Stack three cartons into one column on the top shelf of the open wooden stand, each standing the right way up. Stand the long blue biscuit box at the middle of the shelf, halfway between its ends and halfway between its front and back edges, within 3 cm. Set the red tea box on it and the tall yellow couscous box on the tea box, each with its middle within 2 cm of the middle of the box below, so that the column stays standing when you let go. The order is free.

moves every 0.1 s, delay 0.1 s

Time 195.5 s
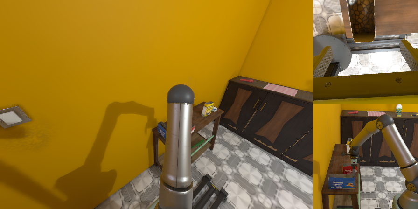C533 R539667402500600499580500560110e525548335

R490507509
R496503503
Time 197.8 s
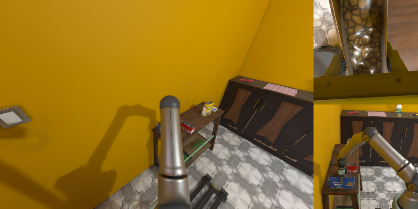C533 R526689420500600500580500560054e519569353

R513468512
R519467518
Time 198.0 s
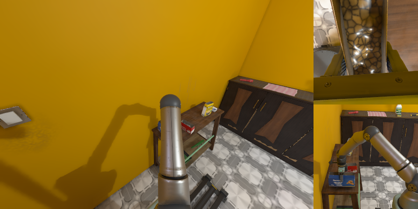C533 R527683421500600500580500560054e519566352

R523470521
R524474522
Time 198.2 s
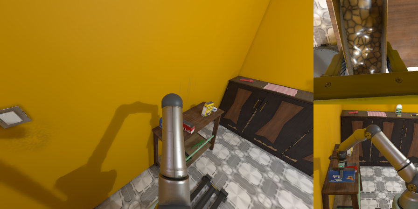C533 R531676425500600500580500560054e521565351

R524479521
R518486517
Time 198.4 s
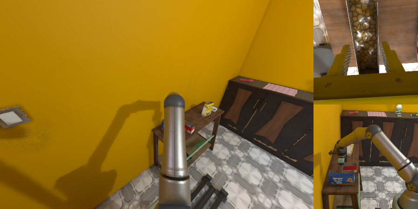C533 R537669430500600500580500560049e524567352

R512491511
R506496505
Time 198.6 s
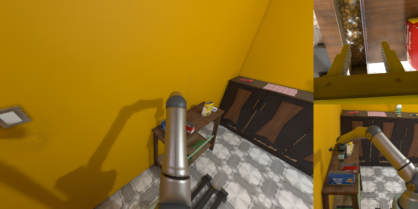C533 R540667433500600500580500560049e526569353

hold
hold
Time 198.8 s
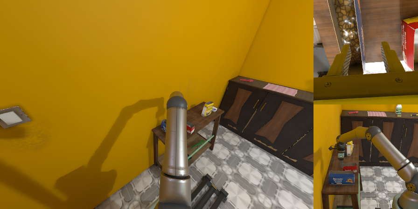C533 R543665435500600500580500560049e527570354

R492502493500500500540
R484506486500500500540
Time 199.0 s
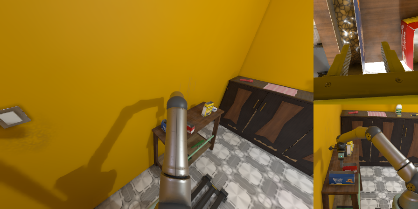C533 R543665435500600500580500560049e527570354

R483515486500500500536
R487524489
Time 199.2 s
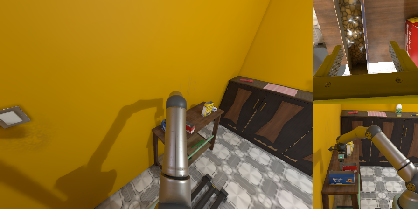C533 R539666432500600500580500560089e525567352

R492528493
R497529497
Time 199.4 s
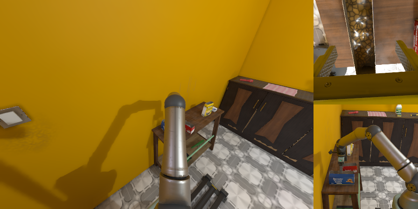C533 R536672429500600500580500560095e524567352

R500530500
R500529501
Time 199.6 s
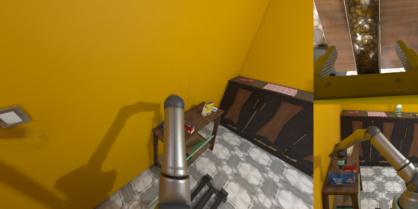C533 R535678429500600500580500560095e524570354

R500524500
R501518500500500500460
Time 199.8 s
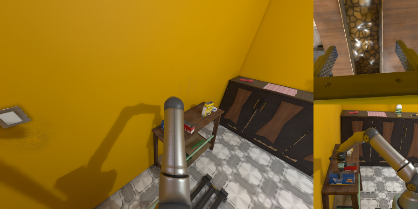C533 R535684429500600500580500560095e524573356

R501510500500500500460
R500505500500500500473
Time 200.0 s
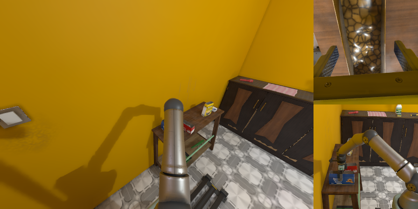C533 R536689429500600500580500560075e524576357

hold
hold
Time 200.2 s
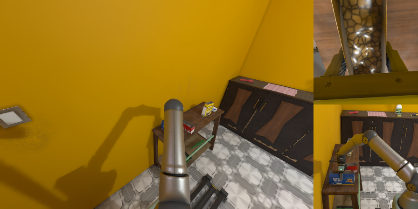C533 R536690429500600500580500560054e525576358

R500493500
R501483500
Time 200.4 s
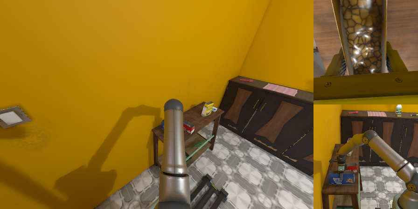C533 R536690429500600500580500560054e524576358

R504470503
R508461507
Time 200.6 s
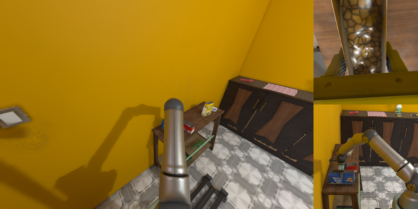C533 R536686429500600500580500560054e524574357

R511460511
R513464512501499500500
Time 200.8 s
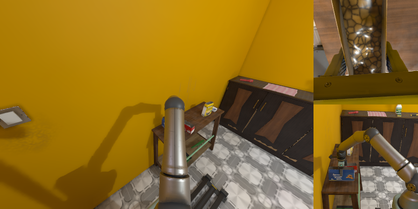C533 R537678430500600500580500560054e525571355

R511473510
R508481508
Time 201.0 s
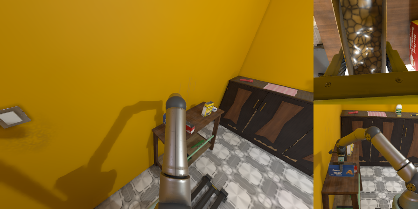C533 R540670433500600500580500560054e526570354

R505491505
hold
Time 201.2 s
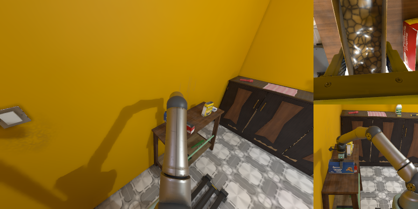C533 R542665435500600501580500561054e527569353

R500499500
hold
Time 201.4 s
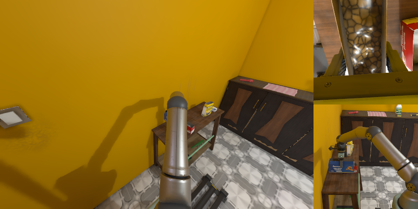C533 R543665435500600500580500560054e528570354

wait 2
B500497500
B500490500
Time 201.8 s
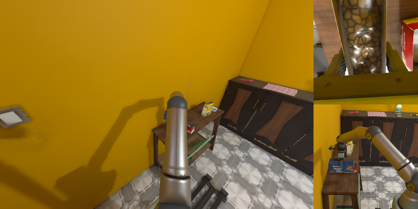C533 R543665435500600500580500560054e528570353

B500478500
B500467500
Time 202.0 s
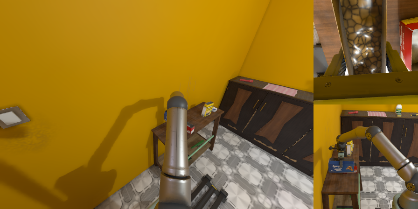C533 R543665435500600501580500560054e528569354

B500457500
B500449500
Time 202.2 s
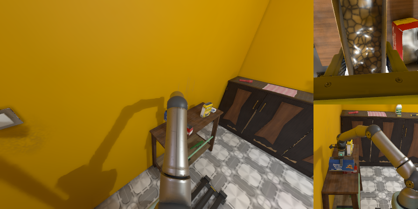C533 R543665435500600501580500560054e528569353

B500442500
B499438500
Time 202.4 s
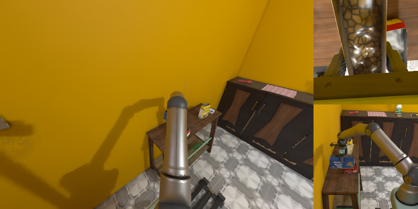C533 R543665435500600501580500560054e530569355

B499436499
B500436499
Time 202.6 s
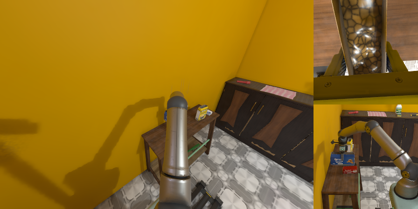C533 R543665435500600501580500560054e531570355

B500438500
B500442500
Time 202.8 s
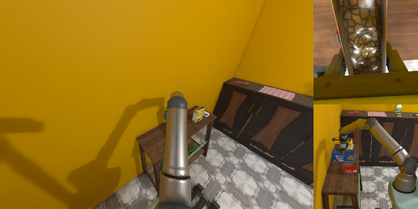C533 R543665435500600501580500560054e528570353

B500447500
B500455500
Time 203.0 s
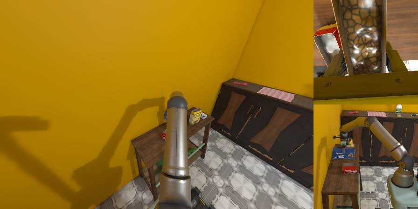C533 R542665435500600500580500561054e527570353

B500464500
B500474500
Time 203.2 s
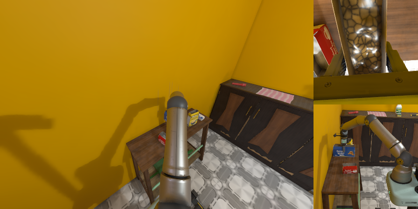C533 R542665435500600500580500561054e529570355

B500486500
hold
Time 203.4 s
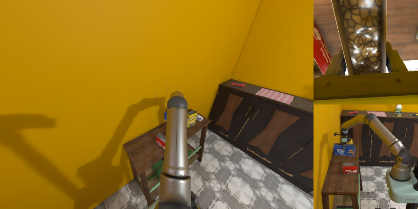C533 R542665435500600500580500561054e527570353

hold
hold
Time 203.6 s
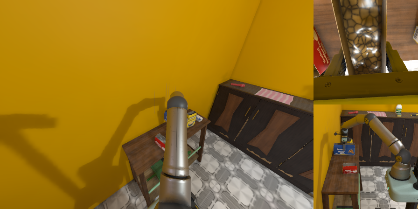C533 R542665435500600500580500561054e527570353

hold
hold
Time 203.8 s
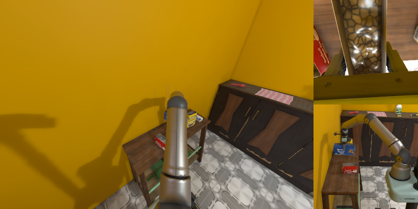C533 R542665435500600500580500561054e527570353

R499510500
R499521500
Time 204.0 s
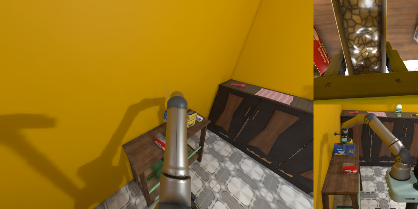C533 R543665435500600501580500560054e527570354

R498526499
R499525499
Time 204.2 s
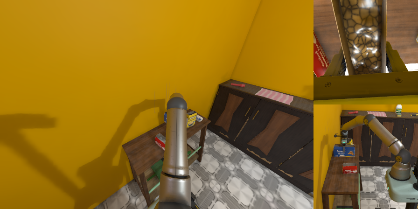C533 R542671435500600500580500561054e528572355

R499524499
R499524499
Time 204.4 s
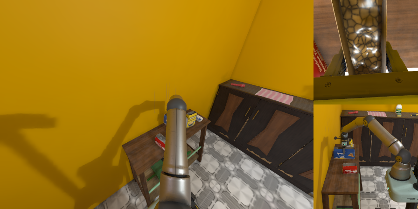C533 R542677435500600500580500561054e528574356

R499523500
R499523500
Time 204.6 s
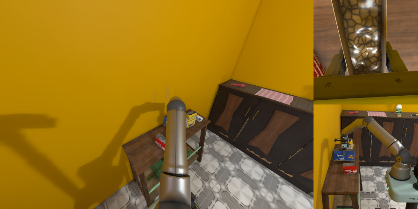C533 R542682435500600500580500560054e528577358

R500518500
R500513499
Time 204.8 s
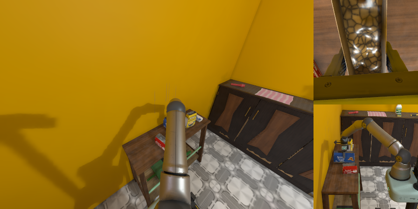C533 R541686435500600500580500561054e528580359

R500506500
hold
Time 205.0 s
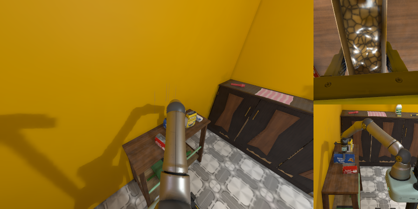C533 R541689435500600500580500560054e528581360

hold
R500501500500500500523
hold
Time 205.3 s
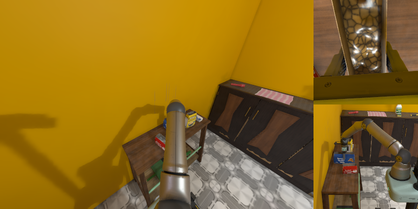C533 R541690435500600500580500561054e528582360

hold
hold
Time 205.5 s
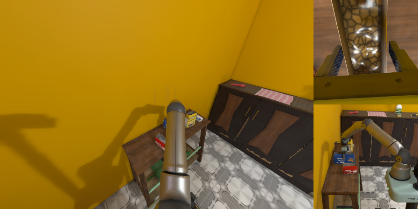C533 R541690435500600500580500561077e528582360

hold
hold
R500489500500500500533
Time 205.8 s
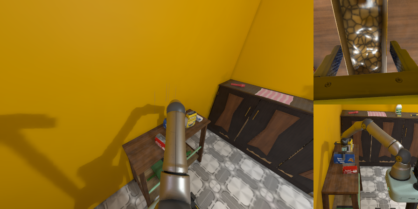C533 R541690435500600500580500561077e528582360

R500476500
R500461499
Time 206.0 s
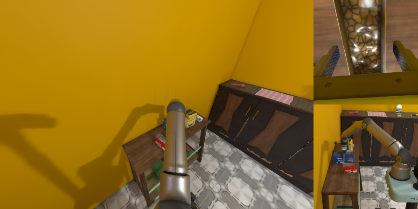C533 R541686435500600500580500561103e528581359

R499452498
R493456492
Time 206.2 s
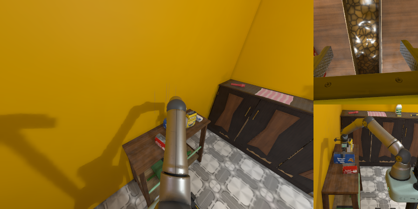C533 R541677435500600501580500561110e528576357

R486467484499499500500
R476486473499497500500
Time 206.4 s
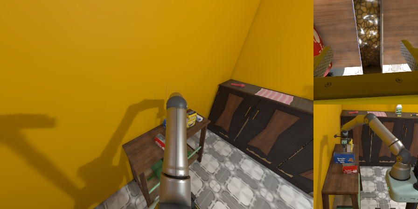C533 R540670433500600501580500561110e527570354

R468502464500496500500
R463512458500496500500
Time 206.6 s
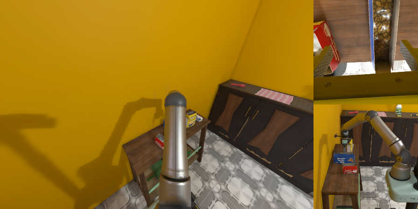C533 R533666425500600500578500563110e524563349

R462515456499496500500
R464517457499496500500
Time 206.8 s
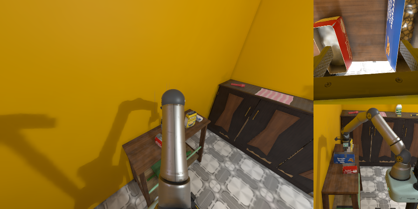C533 R525669416500600500576500565110e520557345

R468518462500496500500
R479519475
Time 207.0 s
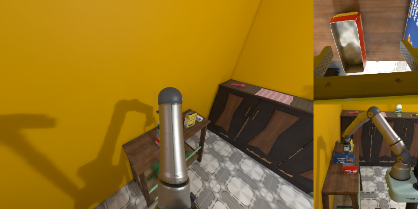C533 R517673407500600500574500568110e517553341

R489518487499499500500
R496511495
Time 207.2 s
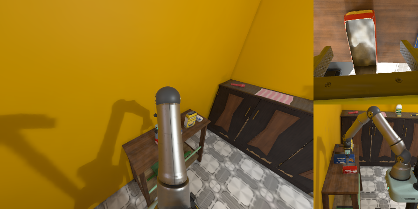C533 R513677402500600500573500569110e514552340

hold
R500500500
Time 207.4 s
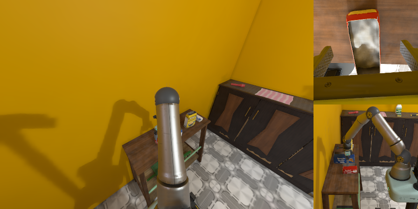C533 R513679401500600500573500569110e514553341

R500500500
R500501499
R502508497
R505516495
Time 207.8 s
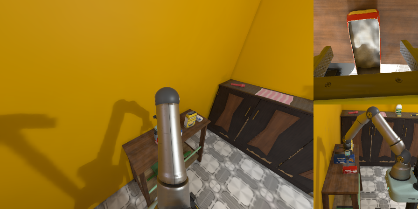C533 R513679401500600500573500569110e514553341

R507523493
R508526492
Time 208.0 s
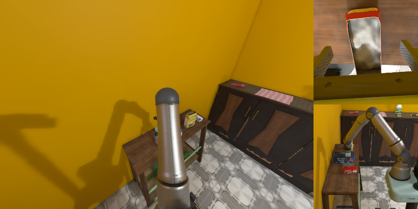C533 R513681400500600500573500569110e514554342

R507526492
R506525493
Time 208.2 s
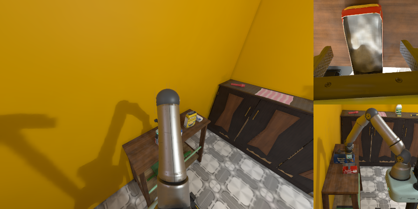C533 R515688398500600500573500569110e515557345

R503521496
R502515498501500500460
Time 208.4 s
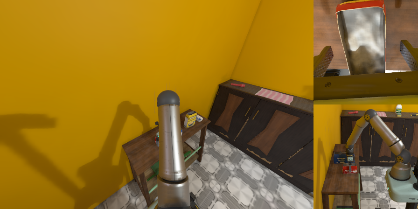C533 R517694397500600499573500569110e516560347

R501509499501500500460
R500504500500500500460
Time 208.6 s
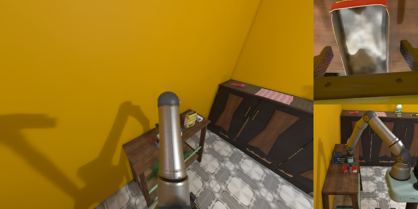C533 R517698396500600500573500569099e516562349

hold
R500500500
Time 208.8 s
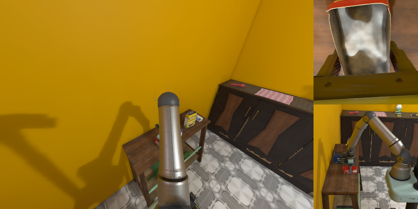C533 R517699396500600500573500569066e516563349

hold
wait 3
R500491500
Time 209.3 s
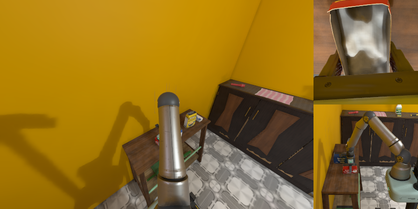C533 R517699396500600500573500569065e516563349

R500480500
R501467502500498500500
